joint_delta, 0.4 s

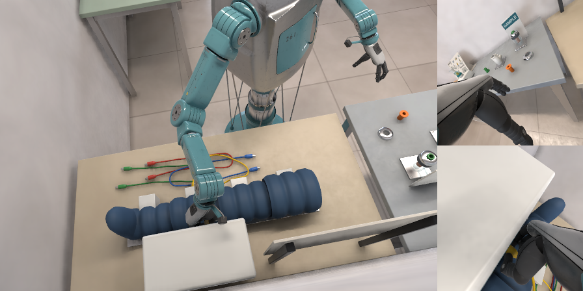R joints 2 50 28 85 26 -99 98, 330 -661 994, 33 19 -92, -47 -81 -34, 3, tips 17 33 106, 18 59 108, 6 45 63. L joints -13 41 -13 132 12 -70 37, 340 271 932, 0 0 -100, -100 0 0, 96, tips 15 12 123, 21 -106 124, 4 -106 125. Torso joints 430. Base. Camera 523 -715 1928, -36 26 -90, 70 71 -7

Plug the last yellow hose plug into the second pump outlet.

R509505494492502502496497t503516491i504483490m500500500 L502499499499500499500500
